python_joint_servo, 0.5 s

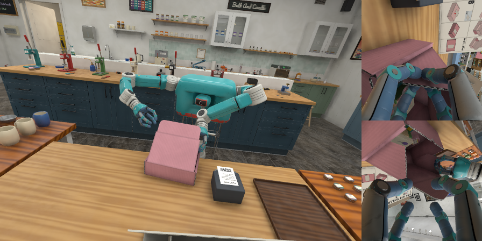R joints 68 77 -67 98 -32 40 88, 528 -220 1005, 28 84 -46, -27 53 80, 39, tips 0 -26 123, 27 0 124, 0 26 123, -26 0 124. L joints 104 27 -107 103 -143 75 167, 564 49 922, 84 5 -53, 33 73 59, 2, tips 0 8 119, 9 0 120, 0 -8 119, -8 0 119. Torso joints 398. Base. Camera 1260 100 1387, -89 -20 -41, -26 96 9
right.servo_j([1.180, 1.350, -1.175, 1.712, -0.567, 0.693, 1.537])
right.gripper.move(0.039)
right.move_thumb(0.000, -0.026, 0.123)
right.move_index(0.027, 0.000, 0.124)
right.move_middle(0.000, 0.026, 0.123)
right.move_ring(-0.026, 0.000, 0.124)
left.servo_j([1.814, 0.470, -1.876, 1.791, -2.492, 1.310, 2.923])
left.gripper.move(0.002)
left.move_thumb(0.000, 0.008, 0.119)
left.move_index(0.009, 0.000, 0.120)
left.move_middle(0.000, -0.008, 0.119)
left.move_ring(-0.008, 0.000, 0.119)
torso.move(0.398)
base.move(0.000, 0.000, 0.000)

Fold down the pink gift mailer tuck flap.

right.servo_j([1.051, 1.276, -1.059, 1.617, -0.290, 0.788, 1.524])
right.gripper.move(0.046)
right.move_thumb(0.000, -0.030, 0.123)
right.move_index(0.029, 0.000, 0.124)
right.move_middle(0.000, 0.030, 0.123)
right.move_ring(-0.029, 0.000, 0.124)
left.servo_j([1.813, 0.469, -1.876, 1.788, -2.491, 1.311, 2.924])
left.gripper.move(0.000)
left.move_thumb(0.000, -0.005, 0.110)
left.move_index(-0.015, 0.000, 0.101)
left.move_middle(0.000, 0.015, 0.101)
left.move_ring(0.015, 0.000, 0.101)
